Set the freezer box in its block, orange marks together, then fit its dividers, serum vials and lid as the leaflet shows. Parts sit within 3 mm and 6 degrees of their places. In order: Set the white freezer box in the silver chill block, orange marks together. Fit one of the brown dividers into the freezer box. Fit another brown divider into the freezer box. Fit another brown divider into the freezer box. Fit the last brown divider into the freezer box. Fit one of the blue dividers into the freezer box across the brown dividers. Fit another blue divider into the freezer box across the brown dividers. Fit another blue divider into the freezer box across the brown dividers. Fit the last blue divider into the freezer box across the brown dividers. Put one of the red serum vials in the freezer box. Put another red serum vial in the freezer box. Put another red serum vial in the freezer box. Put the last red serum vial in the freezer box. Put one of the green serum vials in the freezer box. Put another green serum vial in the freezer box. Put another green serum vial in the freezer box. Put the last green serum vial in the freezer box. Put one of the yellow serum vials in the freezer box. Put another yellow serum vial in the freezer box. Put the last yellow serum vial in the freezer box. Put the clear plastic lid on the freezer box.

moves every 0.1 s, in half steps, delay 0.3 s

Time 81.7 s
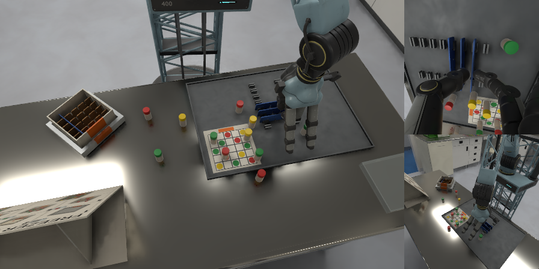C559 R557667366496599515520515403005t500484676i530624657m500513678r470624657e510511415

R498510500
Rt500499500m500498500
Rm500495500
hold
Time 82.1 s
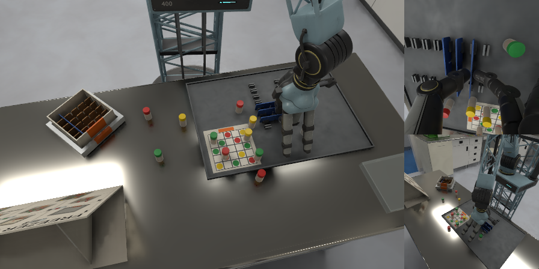C559 R557671366496599515520515403003t500486675i530624657m500513678r470624657e511514412

Rm500499500
R500502502498500498500t500502500i500499501m500496498r500499501
R499498504490500498500t500505498i500496504m500492496r500496504
R499494504481500495500t500507498i500491507m500490495r500491507
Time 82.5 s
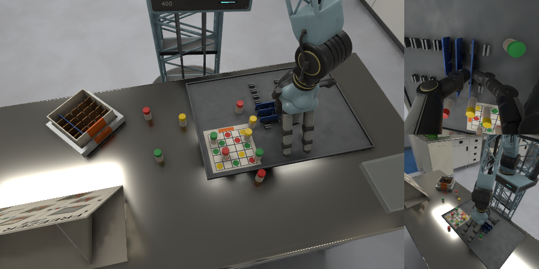C559 R557671366496599515520515403000t500486675i530624657m500510678r470624657e511514412

R499490504477500495500i500491507r500491507
R499488504477500495500i500492506m500490495r500492506
R500478502485500496500i500492506r500492506
R500462502494500499500i500492505m500489495r500492505
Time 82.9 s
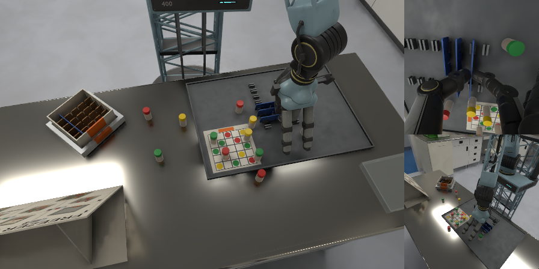C559 R557671366499600506520506402000t500488675i530618662m500509678r470618663e511511415

R494436499i500492505r500492505
R484416499500502500500i500492505r500492505
R447424498500508500500i500492505r500492505
R408450496500514500500
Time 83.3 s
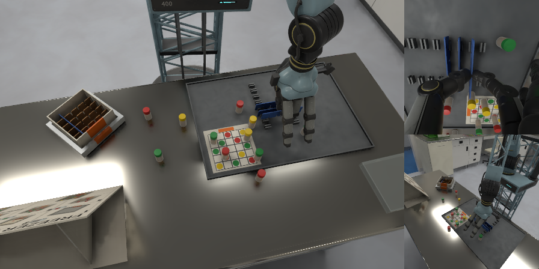C559 R556665366501600497520497402000t500488675i530608669m500509678r470608669e511505423

R384480496500520498500
R376498499500522498500
R370504500500522500500
R368502498500522500500
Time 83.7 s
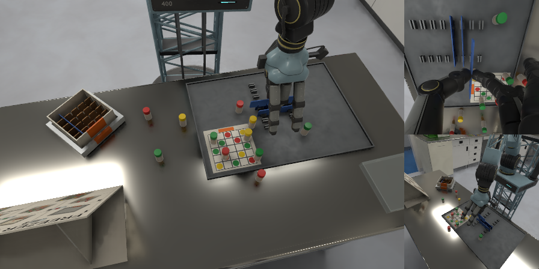C559 R543651365501600496513496401000t500488675i530600674m500509678r470600674e502497434

R370500494500522500500
R371498490500522500500
R370496494498520500500
R366494497498520500500
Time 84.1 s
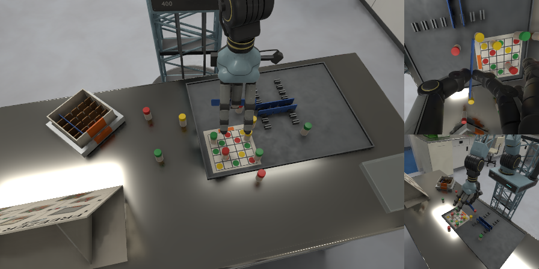C559 R515651365502600495496495400000t500488675i530600675m500509678r470599675e491494438

R366496497498522500500
R370500494500522500500
R372500496500522500500
R370498498498522500500
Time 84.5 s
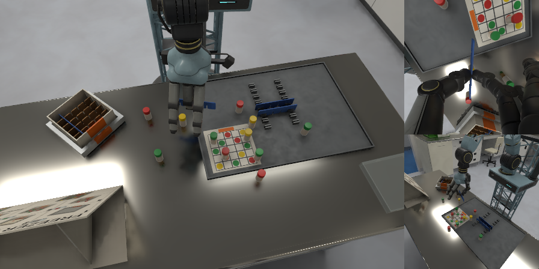C559 R487650363502600494481494402000t500488675i530600675m500509678r470599675e481492441

R370498496498522500500
R373498493498522500500e452508493
R373500493498520502500e452510491
R372500496498520502500
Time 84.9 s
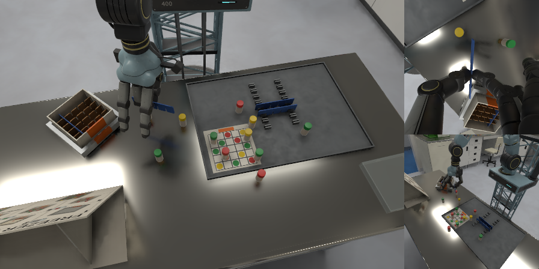C559 R459650362502600493465494406000t500488675i530600675m500509678r470599675e472492441

R373498493498522500500
R379498492498522500500
R396500496498518502500
R419504498498512502500
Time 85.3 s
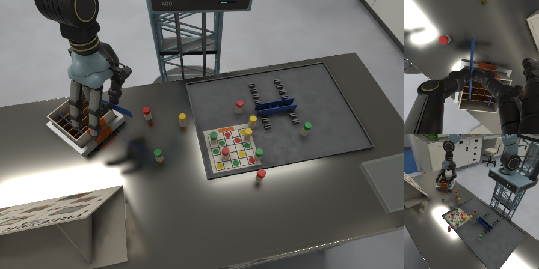C559 R432650360501600492451493413000t500488675i530600675m500509678r470599675e461494439

R445510500498508502500t500506498m500490496
R464514502498506500500
R480516503
R490512502500502502500
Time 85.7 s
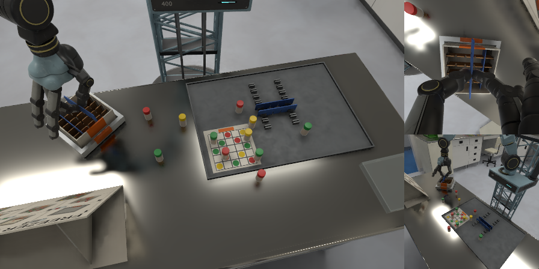C559 R411651359500600491441492419000t500488675i530600675m500509678r470599675e453498435

R496506501
hold
hold
R498502500
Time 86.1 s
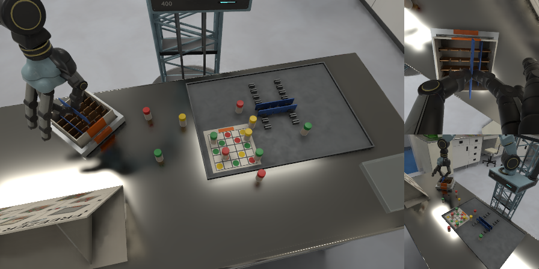C559 R407654360499600490439492421000t500488675i530600675m500509678r470599675e449500433

R496508501
R494510503498500500500
R496512503
R498512500
R498510500
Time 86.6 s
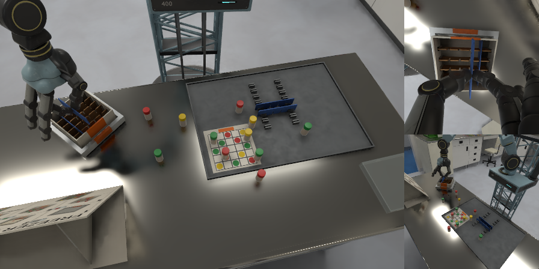C559 R406654360499600490439492421000t500488675i530600675m500509678r470599675e449500433

R496506501
R496502503
R496506503
R498510500502500502500
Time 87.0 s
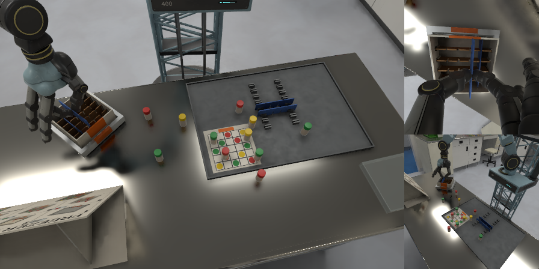C559 R406657360499599490439491421000t500488675i530600675m500509678r470599675e448501432

R500512500505500503500
R504512497505500505500
R506512497505500507500
R502510498
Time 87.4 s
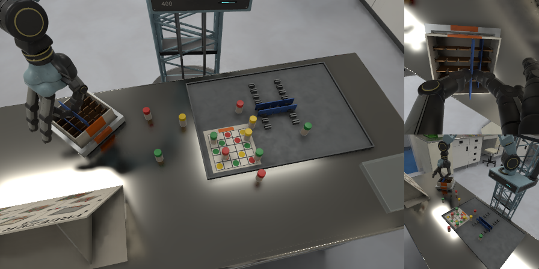C559 R405658360498599490439491421000t500488675i530600675m500509678r470599675e447502431

R500510498500500502500
R498510500
R500512502
R500512502
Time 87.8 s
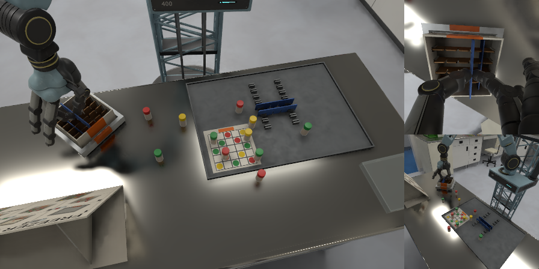C559 R406661360495600493440491421000t500488675i530600675m500509678r470599675e450503427

R498512502
R498512500
R500500500
R500494500
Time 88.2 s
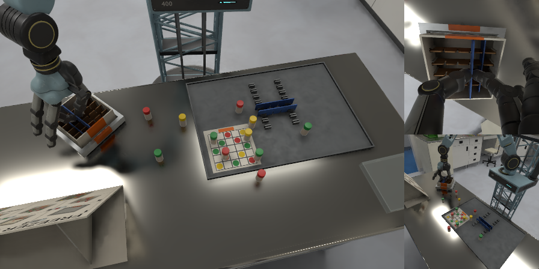C559 R406663360494600493440491421000t500488675i530600675m500509678r470599675e449504426

hold
hold
hold
hold
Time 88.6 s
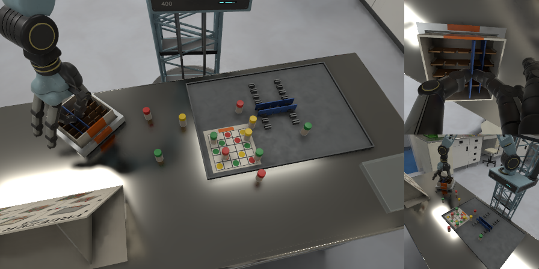C559 R406663360494600493440491421000t500488675i530600675m500509678r470599675e449504425

hold
R500482498498500500500
R502466498498500498500
R502458500497500496500
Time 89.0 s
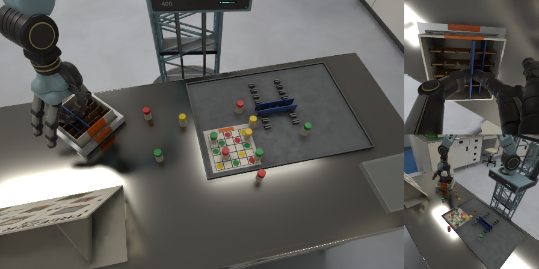C559 R406663360494600493440491421000t500488675i530600675m500509678r470599675e449504426

R502464500497500494500
R502472502497500494500
R500480502
R500490500500500498500
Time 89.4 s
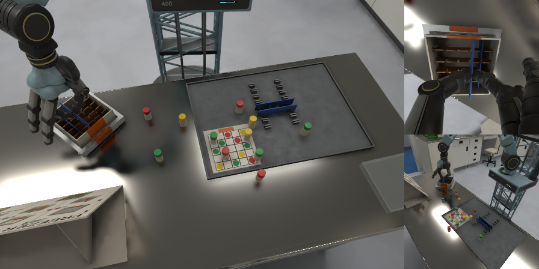C559 R406658360495600491439490421000t500488675i530600675m500509678r470599675e450502430

hold
R500500500
hold
hold
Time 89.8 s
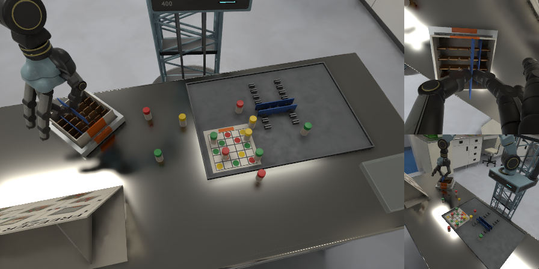C559 R406653360498599490439491421000t500488675i530600675m500509678r470599675e450500433

R500506502
R500510502498500500500
R500512502
R500510502
